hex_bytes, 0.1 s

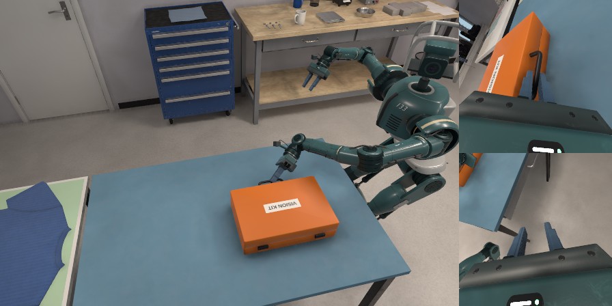R 398 885 1445, -56 71 -43, -61 0 79, 36. L 159 985 869, -61 44 -66, -14 77 63, 13. Base. Camera 1857, -2 69 73, 100 3 0

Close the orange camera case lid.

800800800800800800AB4800800800800800800D6C800800800
